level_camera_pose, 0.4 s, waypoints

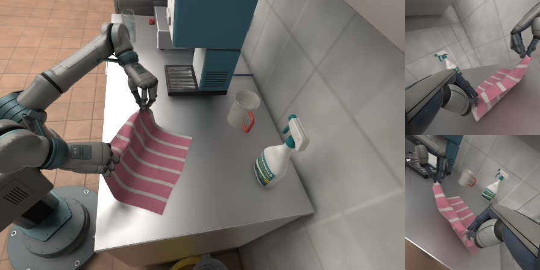R -177 547 272, 5 98 17, 97 -9 24, 0, tips 15 47 122, 21 60 122, 4 59 123, -13 53 120, -28 56 107. L -110 546 484, 9 93 -37, -80 29 53, 0, tips 15 -44 121, 21 -57 122, 4 -56 122, -12 -51 119, -28 -53 107. Camera 1572, 13 81 58, 99 -16 0
R456637318505598517597491524000t500500500i500500500m500500500r500500500l500500500 L472637371509593463420529553000t500500500i500500500m500500500r500500500l500500500

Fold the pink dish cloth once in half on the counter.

R466646315523597509594476523000t502516493i499491498m500497499 L483646367514598484426521564001t502486494i499509497m500502499
